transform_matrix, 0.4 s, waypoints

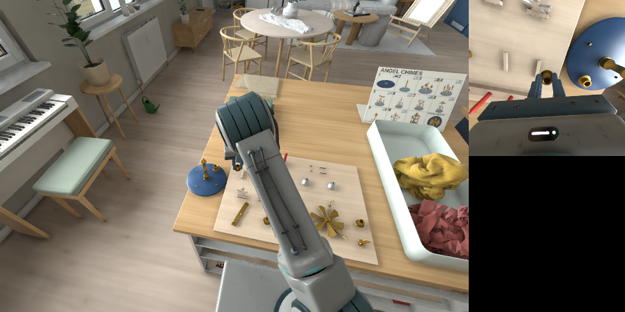R 575 250 68, 0 0 -100, -28 96 0, 20. Base. Head 10 48. Camera 1 164 782, 66 12 -74, 17 -99 0
matrix: -0.960 -0.280 -0.004 0.575 -0.280 0.960 0.000 0.250 0.004 0.002 -1.000 0.068; gripper: 0.020
base: 0.000 0.000 0.000
head: 0.173 0.839

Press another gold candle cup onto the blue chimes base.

matrix: -0.729 -0.684 -0.006 0.624 -0.684 0.729 -0.005 0.372 0.008 0.001 -1.000 0.076; gripper: 0.000
